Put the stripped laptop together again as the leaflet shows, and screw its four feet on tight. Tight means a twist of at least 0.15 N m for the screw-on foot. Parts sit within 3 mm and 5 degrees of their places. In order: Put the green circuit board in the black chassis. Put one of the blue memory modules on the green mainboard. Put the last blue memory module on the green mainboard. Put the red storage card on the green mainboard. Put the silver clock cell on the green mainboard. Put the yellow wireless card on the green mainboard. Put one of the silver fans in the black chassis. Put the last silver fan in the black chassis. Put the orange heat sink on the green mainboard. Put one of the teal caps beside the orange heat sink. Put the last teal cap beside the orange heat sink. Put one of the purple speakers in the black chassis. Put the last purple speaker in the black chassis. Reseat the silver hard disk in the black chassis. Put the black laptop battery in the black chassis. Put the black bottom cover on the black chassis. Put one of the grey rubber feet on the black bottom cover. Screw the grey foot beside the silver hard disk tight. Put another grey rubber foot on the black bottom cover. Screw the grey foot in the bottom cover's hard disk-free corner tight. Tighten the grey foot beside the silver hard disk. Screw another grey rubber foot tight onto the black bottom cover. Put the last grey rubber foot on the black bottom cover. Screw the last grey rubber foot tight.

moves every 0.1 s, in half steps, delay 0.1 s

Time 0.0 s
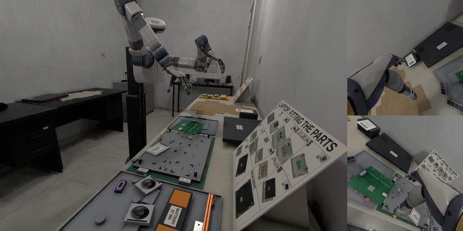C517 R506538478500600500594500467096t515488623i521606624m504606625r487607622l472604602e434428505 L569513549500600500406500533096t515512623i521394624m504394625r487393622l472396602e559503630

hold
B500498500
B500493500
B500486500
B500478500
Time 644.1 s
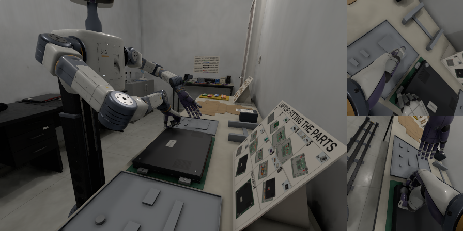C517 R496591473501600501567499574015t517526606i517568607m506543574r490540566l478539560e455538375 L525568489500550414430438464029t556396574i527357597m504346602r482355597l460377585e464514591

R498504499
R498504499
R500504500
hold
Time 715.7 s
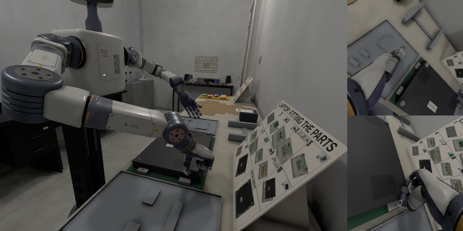C517 R520592373502600501586498551014t515527607i522567609m507545570r490541563l478540556e424518336 L525568489500550414430438464029t556396574i527357597m504346602r482355597l460377585e464514591

Rt492504499i505495499
Rt499506499i499493498
Rt505509498i496491497
Rt506509498i495492497
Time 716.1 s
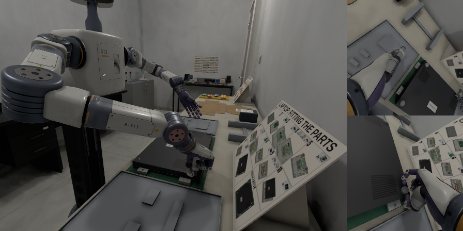C517 R520592373502600501586498551005t505532606i529559607m507545570r490541563l478540556e424518336 L525568489500550414430438464029t556396574i527357597m504346602r482355597l460377585e464514591

Rt506506499
Rt507505498i496495498
Rt508505498i495495498
Rt509505497i495496497
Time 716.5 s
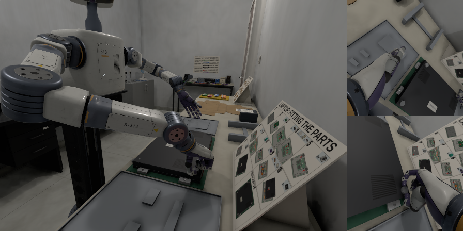C517 R520591372502600501586498551004t507533608i527559608m507545570r490541563l478540556e424518336 L525568489500550414430438464029t556396574i527357597m504346602r482355597l460377585e464514591

Rt509505497i494496497
Rt509505496i495495496
Rt509505496i496494497
Rt508506496i498493497
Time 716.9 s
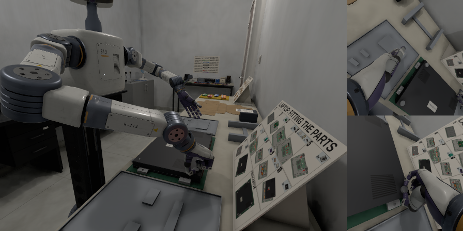C517 R519591372502600501586498551008t514531608i521563609m507545570r490541563l478540556e424518335 L524568489500550414430438464029t556396574i527357597m504346602r482355597l460377585e464514591

Ri499492497
Rt503498499i499501500
Rt502497499i499504500
Rt500497499
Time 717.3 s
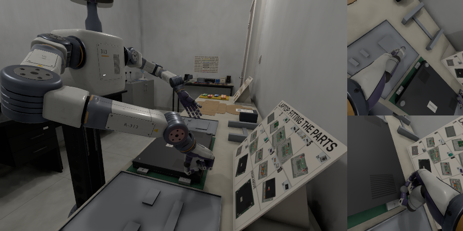C517 R520591372502600501586497551010t519529607i518563608m507545570r490541563l478540556e424518336 L525568489500550414430438464029t556396574i527357597m504346602r482355597l460377585e464514591

Rt495499500i504503500
Rt489501500i510499500
Rt486503500i512496500
Rt490504500i508495500
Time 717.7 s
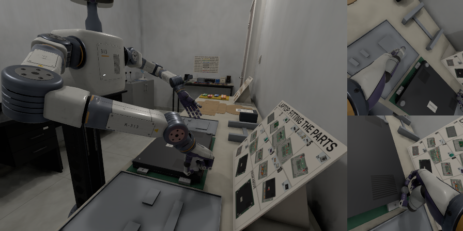C517 R520592373502600501586498551013t511527607i525566609m507545570r490541563l478540556e424518336 L525568489500550414430438464029t556396574i527357597m504346602r482355597l460377585e464514591

Rt497505499i502494499
Rt504508499i497492498
Rt506509498i495491497
Rt507506499i496494498
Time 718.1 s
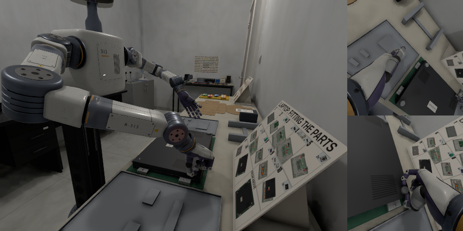C517 R520592373502600501586498551004t506532607i529559608m507545570r490541563l478540556e424518336 L525568489500550414430438464029t556396574i527357597m504346602r482355597l460377585e464514591

Rt506505498
Rt507505498i495495497
Rt508505497i495496497
Rt509505497i494496497
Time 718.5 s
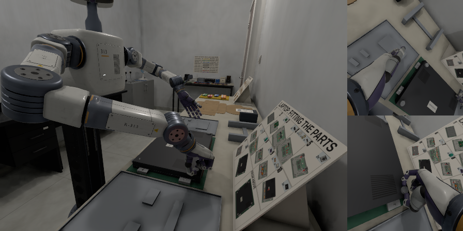C517 R520591372502600501586498551005t508532608i527560609m507545570r490541563l478540556e424518336 L525568489500550414430438464029t556396574i527357597m504346602r482355597l460377585e464514591

Rt509505496i494495496
Rt508505496i495494496
Rt507506496
Ri499492497
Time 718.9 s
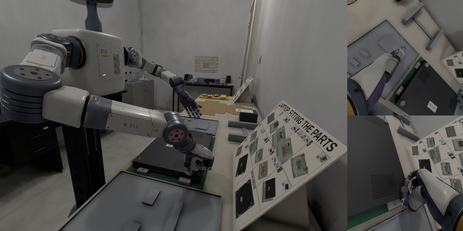C517 R519592372502600501586497551008t516531608i519563609m507545570r490541563l478540556e424518336 L525568489500550414430438464029t556396574i527357597m504346602r482355597l460377585e464514591

Rt503498499i499500499
Rt503497499i499503500
Rt502497499i499505500
Rt497498500i502503500
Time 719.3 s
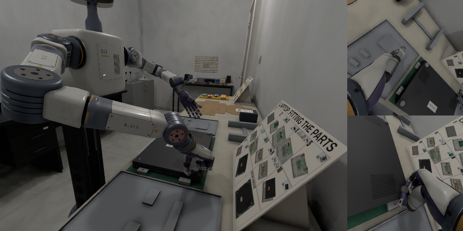C517 R520592372502600501586498551012t519528607i518565608m507545570r490541563l478540556e424518336 L525568489500550414430438464029t556396574i527357597m504346602r482355597l460377585e464514591

Rt491500500i508500500
Rt487502500i512497500
Rt488503500i510495500
Rt494505500i504494499
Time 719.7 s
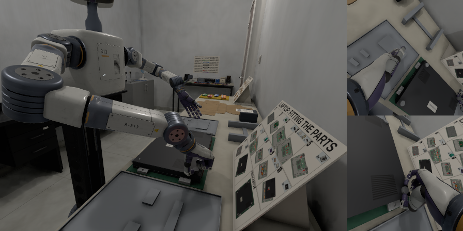C517 R520592373502600501586498551012t509528607i528565608m507545570r490541563l478540556e424518336 L525568489500550414430438464029t556396574i527357597m504346602r482355597l460377585e464514591

Rt501507499i499493498
Rt505509498i495492497
Rt507507499i496493498
Ri496495498
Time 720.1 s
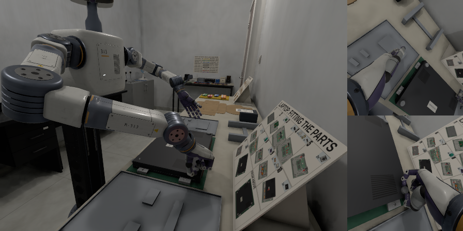C517 R520592373502600501586498551004t506533607i528559608m507545570r490541563l478540556e424518336 L525568489500550414430438464029t556396574i527357597m504346602r482355597l460377585e464514591

Rt507505498
Rt508505497i495495497
Rt508505497i494495497
Rt509505497i494495497
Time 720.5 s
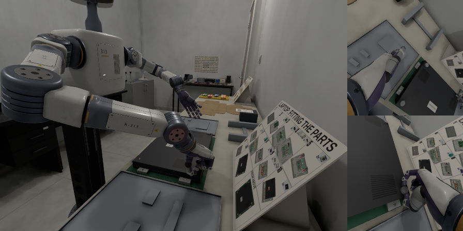C517 R520591372502600501586498551005t509532608i526560609m507545570r490541563l478540556e424518336 L525568489500550414430438464029t556396574i527357597m504346602r482355597l460377585e464514591

Rt509505496i495494496
Rt508506496i496493496
Rt506506496
Rt503499499i498499499
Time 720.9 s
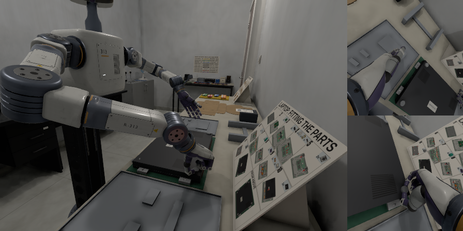C517 R519592372502600501586497551008t517530608i519563609m507545570r490541563l478540556e424518336 L525568489500550414430438464029t556396574i527357597m504346602r482355597l460377585e464514591

Rt502498499i499502499
Rt502497499i500504499
Rt499498499i501503500
Rt494499500i506501500
